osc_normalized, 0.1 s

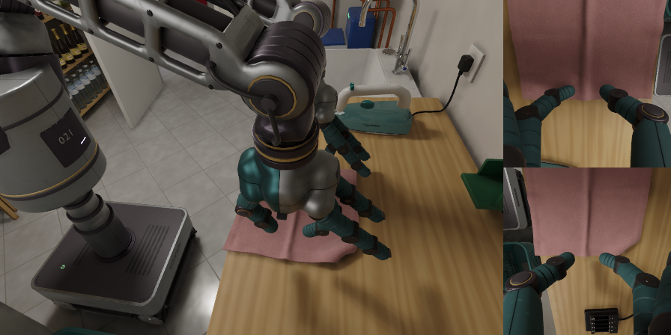R 911 -289 1011, 1 14 -99, 100 -4 1, 49, tips 0 -40 232, 37 161 210, 0 37 235, -37 164 207. L 924 -40 949, -1 -20 -98, -100 5 0, 49, tips 0 40 232, 37 -159 211, 0 -37 234, -37 -164 207. Camera 935 -613 1489, -19 70 -69, 98 17 -9

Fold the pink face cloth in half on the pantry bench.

[0.000, 0.001, 0.000, 0.000, 0.000, 0.000, 0.52, 0.000, 0.000, 0.000, 0.000, 0.000, 0.000, 0.000, 0.000, 0.000, 0.000, 0.000, 0.000, -0.004, 0.003, -0.013, 0.000, 0.000, 0.000, 0.51, 0.000, 0.000, 0.000, 0.000, 0.000, 0.000, 0.000, 0.000, 0.000, 0.000, 0.000, 0.000]
